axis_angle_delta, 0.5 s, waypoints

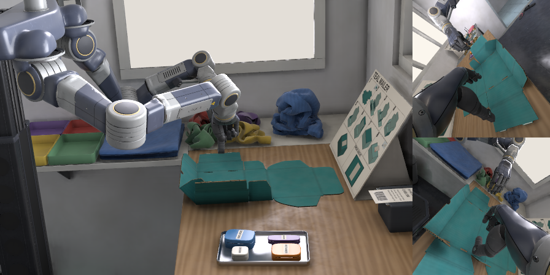R 520 -79 148, 0 1 -100, -2 100 1, 22, tips 17 21 107, 17 73 108, 6 44 74, -10 40 66, -21 39 60. L 507 194 120, 19 -17 -97, -7 98 -19, 96, tips 15 9 124, 21 -102 126, 4 -102 126, -13 -103 122, -28 -102 104. Base. Camera 538 -1770 810, -3 94 -34, 100 1 -6

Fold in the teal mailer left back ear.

right position: 0.0 0.0 0.0; gripper: 9.6; thumb: 0.0 -3.2 1.8; index: 0.7 2.9 1.8; middle: 0.0 5.9 5.2; ring: 0.0 0.0 0.0; little: 0.0 0.0 0.0
left position: 0.0 0.0 0.0; thumb: 0.0 0.0 0.0; index: 0.0 0.0 0.0; middle: 0.0 0.0 0.0; ring: 0.0 0.0 0.0; little: 0.0 0.0 0.0
